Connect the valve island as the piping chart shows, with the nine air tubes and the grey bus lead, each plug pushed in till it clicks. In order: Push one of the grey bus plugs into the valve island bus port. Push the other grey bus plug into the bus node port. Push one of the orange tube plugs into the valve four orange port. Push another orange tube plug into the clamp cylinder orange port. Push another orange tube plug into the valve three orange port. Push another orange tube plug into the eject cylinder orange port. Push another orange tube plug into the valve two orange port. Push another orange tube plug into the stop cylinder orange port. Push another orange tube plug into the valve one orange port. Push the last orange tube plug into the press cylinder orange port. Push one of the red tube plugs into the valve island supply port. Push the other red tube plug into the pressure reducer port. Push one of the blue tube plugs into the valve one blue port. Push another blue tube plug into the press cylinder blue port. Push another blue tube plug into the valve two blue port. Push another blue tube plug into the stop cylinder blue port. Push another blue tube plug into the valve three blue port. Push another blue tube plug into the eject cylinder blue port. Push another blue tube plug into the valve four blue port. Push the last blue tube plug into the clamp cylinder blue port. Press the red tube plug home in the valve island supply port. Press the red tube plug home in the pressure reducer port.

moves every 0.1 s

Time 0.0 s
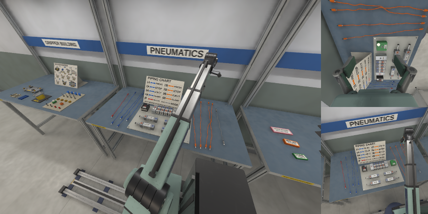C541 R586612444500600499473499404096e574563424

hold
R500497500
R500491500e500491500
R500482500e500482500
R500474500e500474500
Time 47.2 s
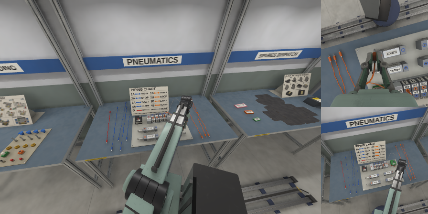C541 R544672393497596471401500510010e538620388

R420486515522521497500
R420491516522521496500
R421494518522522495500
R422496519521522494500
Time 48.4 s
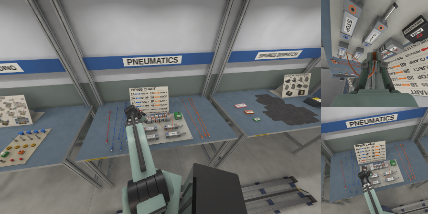C541 R467677408538585536431500573010e457626365

R465540500511508489500
R482537499506505495500
R493528499
R499515499
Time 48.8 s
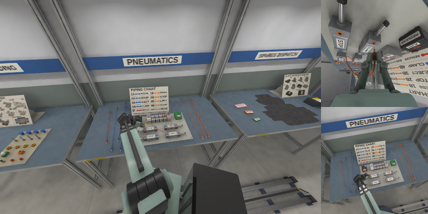C541 R460689408546579540436499577010e445640363

hold
hold
hold
R501505500
R501509499
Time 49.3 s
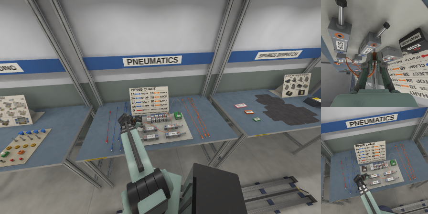C541 R460690408545580539436499577010e445641364

R501511499
R501510499
R501509499
R500508500
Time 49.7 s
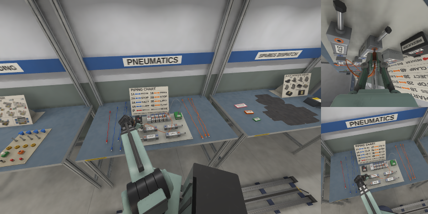C541 R460694407545580540436499576010e445644363

hold
hold
hold
hold
R500505500
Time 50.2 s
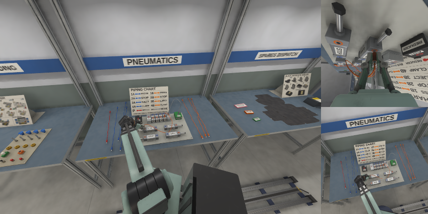C541 R460695407546580540436499576010e445645363

R500509499
R500511499
R500512500
R500510500
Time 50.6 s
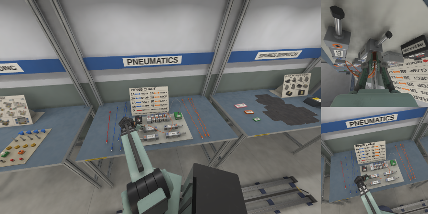C541 R460696408546579541435498576010e445646363

hold
R500504500
R500500500
R500499500
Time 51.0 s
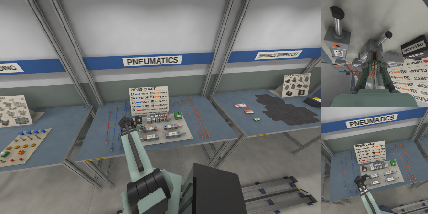C541 R460696407546579540436499576010e445646363

hold
hold
R500499499500500500515
R500499499500500500514
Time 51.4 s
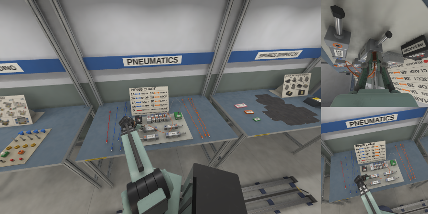C541 R460696407546580540436499577017e445646363

hold
hold
R499499499
R495491495
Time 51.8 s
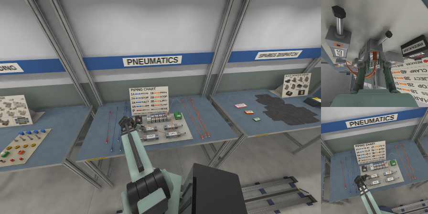C541 R460696407546580540436499577024e445646363

R489479491
R483464488499501501500
R483453492498504502500
R497450512496511506500
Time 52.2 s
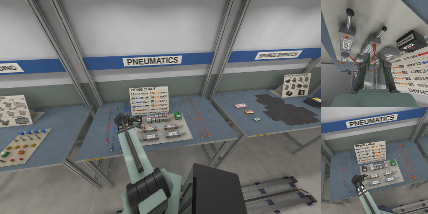C541 R455683404545581537438499578024e442637361

R515453535493517509500
R530461554492521512500
R537468561492522513500
R539475563494523514500
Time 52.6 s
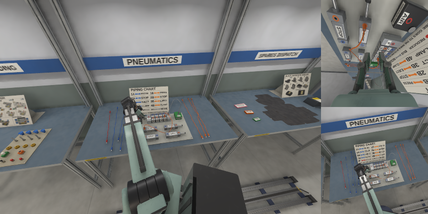C541 R464670421540590519458499591024e448622383

R540479563495523514500
R540482563496522514500
R541483563497522514500
R542484562498522515500
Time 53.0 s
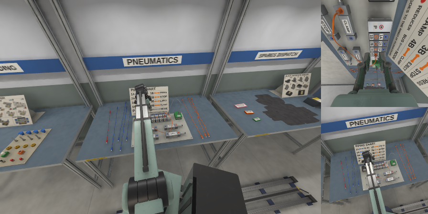C541 R478664442527596505484499599024e464612412

R543484561498522515500
R544486561500522515500
R544488561501523516500
R545490561502523516500
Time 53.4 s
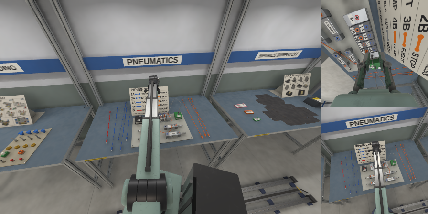C541 R493659464509600500512499599024e486606437

R547491561503523516500
R551494558505523516500
R554499555506524517500
R558505550508525517500
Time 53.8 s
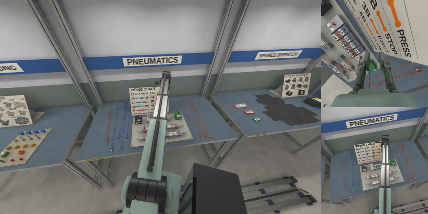C541 R510657484489599505539499592024e510603455

R561510547509525517500
R563517543511525517500
R564523539512525516500
R564529535514525516500
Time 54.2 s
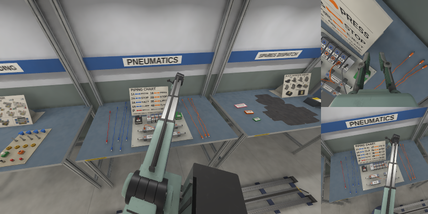C541 R532663499474594523565500576024e538610462

R563534532515525515500
R562539529518526514500
R561543526519527513500
R559546524521527512500
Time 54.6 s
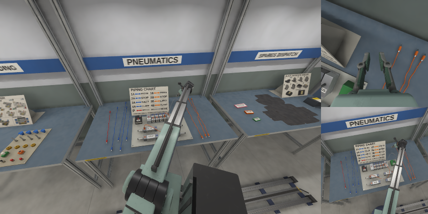C541 R554676509470581550585500552024e560627459

R556547522521527511500
R550546520521525508500
R543542517519523506500
R533533513516518503500
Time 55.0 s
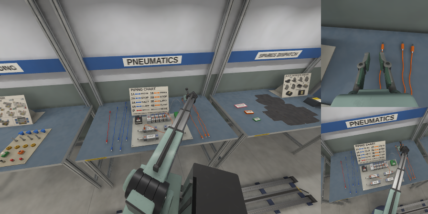C541 R571692516480564574597500526024e572650452

R524524509511513502500
R514513504507508501500
hold
R501502500
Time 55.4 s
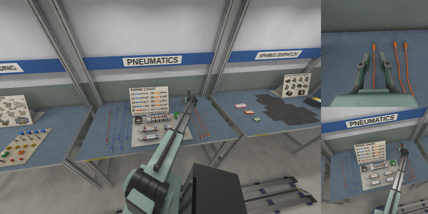C541 R576696518486557581599500516024e574659449

hold
hold
hold
R496509513499500499500
R493518526499501499500
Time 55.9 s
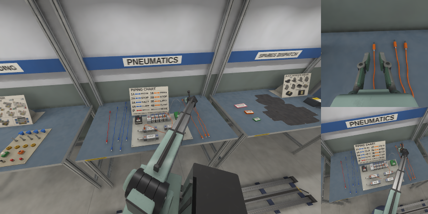C541 R576696518487557581599500516024e573660450

R491526536
R493527535499502500500
R495524527500501500500
R496520518501501500500
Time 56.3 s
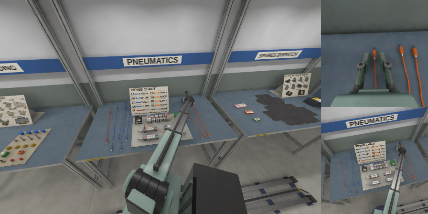C541 R573705530488558580599500515024e570668462

R498513509
hold
hold
R500503501500500500476
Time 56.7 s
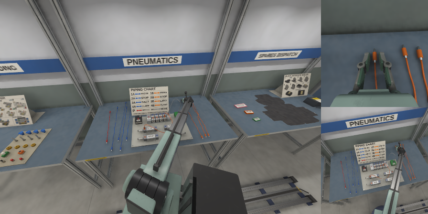C541 R573708532489557581599499514024e570671464

hold
hold
hold
R500501501499500500500
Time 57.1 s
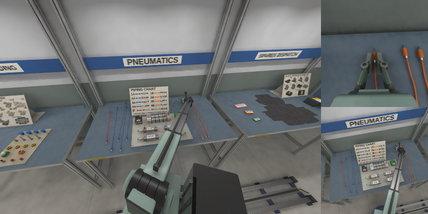C541 R572708532489557581599500514010e570671464

R500492499497500500500
R500481495494500499500
R500467482491498498500
R499459467487496498500
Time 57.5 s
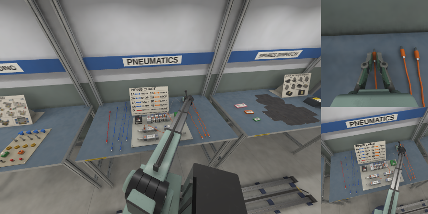C541 R572703530489562578599499515010e570663463

R499456451485493497500
R498456440483491497500
R497459433483490496500
R495463430484490496500
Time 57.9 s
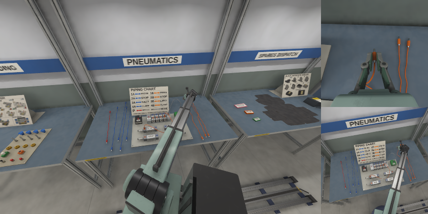C541 R572690515485574566597499522010e571643453

R493466429484489495500
R492467429484489495500
R490468429484488494500
R488470429484488494500
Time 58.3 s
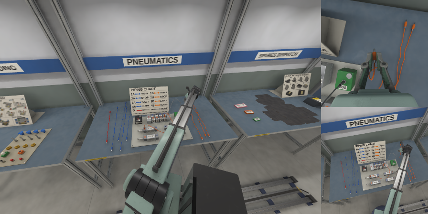C541 R569676487483587547593499536010e568627438

R485473428484487493500
R482475428483487492500
R476479429483486491500
R469482432482486490500
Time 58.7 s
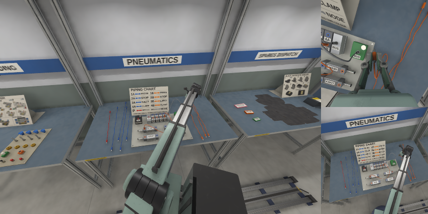C541 R563667462486595528587498550010e561615424

R459487437482486489500
R449491444481485487500
R439495456481485485500
R431496468481485484500
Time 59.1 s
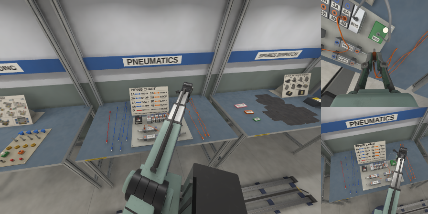C541 R548664442498600505577498564010e541610416

R427499482481485483500
R425503492482486482500
R426510504482486481500
R428515512483487481500
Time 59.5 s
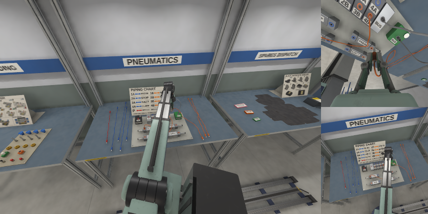C541 R523664438520597485564498577010e508612422

R433524520484487480500
R440532523486488481500
R455541521489491484500
R470545516493493489500
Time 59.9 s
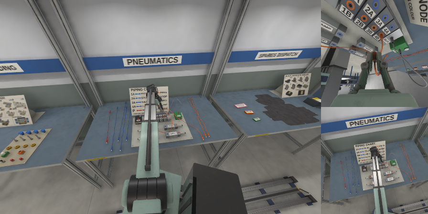C541 R502674445544586473552499585010e479626436

R486540509496496494500
R495531503
R499518500
hold
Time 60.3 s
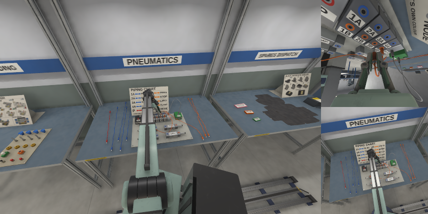C541 R498686447550582472549500587010e472638439

hold
hold
hold
R500504501
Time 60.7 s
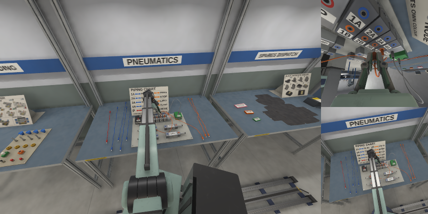C541 R498687447550582472549500587010e472638439

R501508501
R501511501
R500510501
R500509500
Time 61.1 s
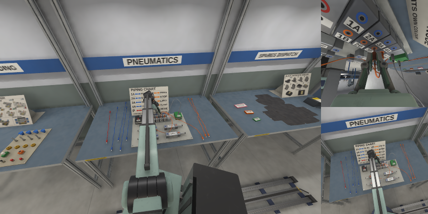C541 R498690447550582472550500587010e473641439

R500508500
hold
R500503500
R500503500500500500500
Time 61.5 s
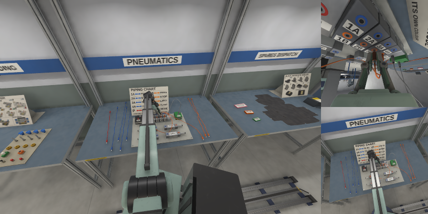C541 R498691448550582472549500587010e473642439

hold
R500502500
hold
R500503500
R500506500
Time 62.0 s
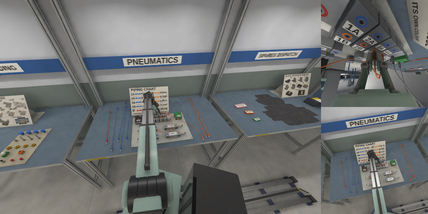C541 R498692448550582472549499587010e472642439

R500509500
R501511500
R501511501
hold
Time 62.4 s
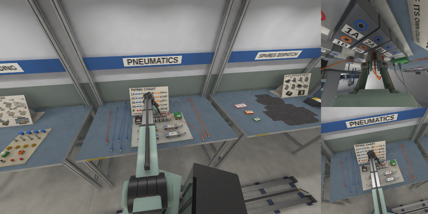C541 R498694448551581472550499587010e472644440

R501503500
R501499500
R501497500
hold
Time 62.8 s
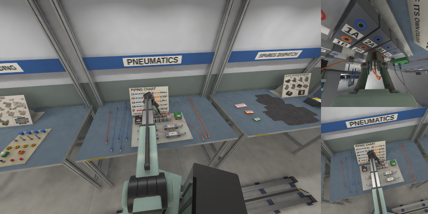C541 R498693447550582472550500587010e473644439

hold
R501497500500500499514
hold
hold
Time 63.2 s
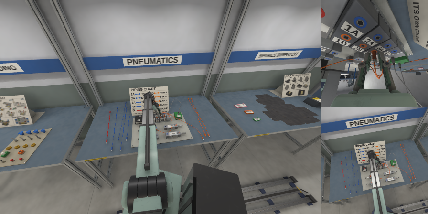C541 R499693447550582472550499587022e473643439

hold
R498498501
R492489504
R486477508
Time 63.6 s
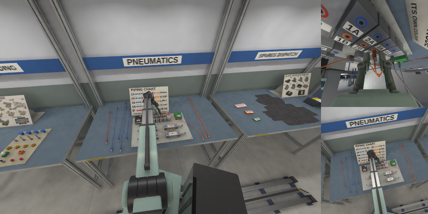C541 R498692448550582472550499587024e472642439

R482462511501497502500
R485452509502492504500
R503454499504482508500
R522462488505474512500
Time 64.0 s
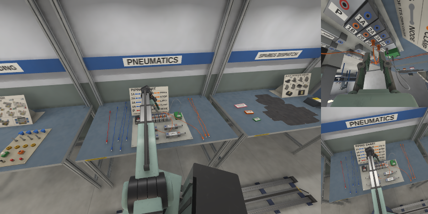C541 R494676450548586481538499592024e469629439

R539473479505469515500
R545480476503467516500
R548487476502466516500
R549492476500466516500
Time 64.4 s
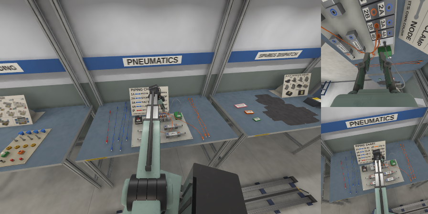C541 R509669442534594500500500600024e487618420

R551497476499466516500
R552499477497466516500
R552500478495466516500
R551501478493466516500
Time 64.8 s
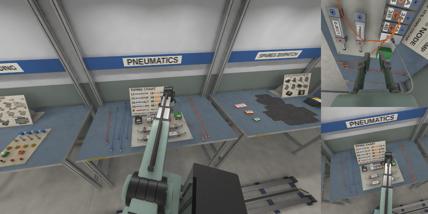C541 R527668434513599506460500592024e512614408

R551504478492467515500
R551507477491467514500
R551511478489467513500
R550514479487466512500
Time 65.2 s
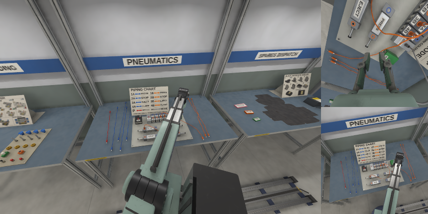C541 R545671426495600496428499569024e536615405

R549518480486466510500
R548520479485466509500
R548522480484467508500
R547523481483467506500
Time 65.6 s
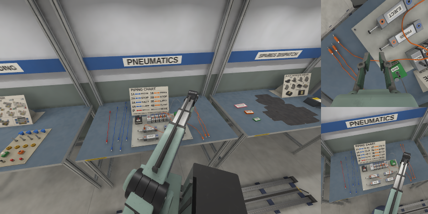C541 R562678419490596476407499536024e554622410

R547524483481468505500
R546525483480468503500
R545524483479469501500
R542523484478470499500
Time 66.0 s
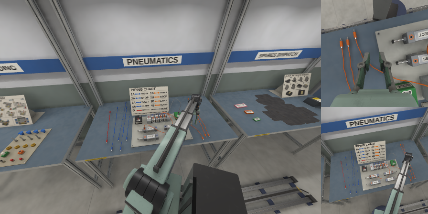C541 R578686413499588452400499499024e565634418

R538520486478473497500
R533517489479477496500
R525512491483483496500
R517508493487488496500
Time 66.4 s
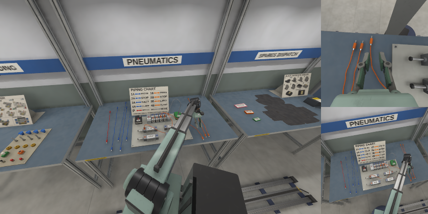C541 R589692409516574435403499474024e567646424

R510504496493493497500
hold
hold
hold
R500501499
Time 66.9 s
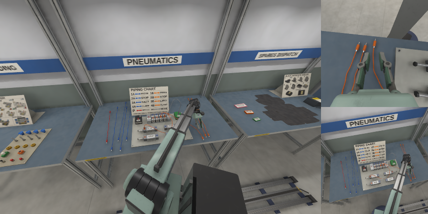C541 R591693408521571433405499470024e567649425

R503508491499504500500
R506516481499508500500
R510523473499511500500
R512526469499512499500
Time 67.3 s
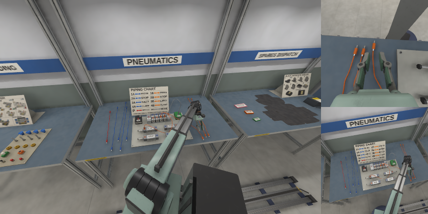C541 R592697403516570431403499477024e570653421

R511527470499511500500
R509526474499510500500
R506521482498507500500
R503517488
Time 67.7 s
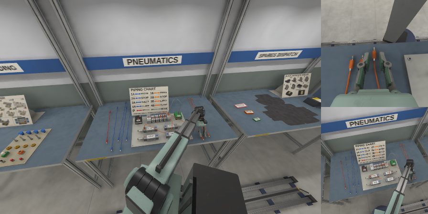C541 R596706394508569428401499489024e577662415

R502510494
hold
hold
R500502499500500500490
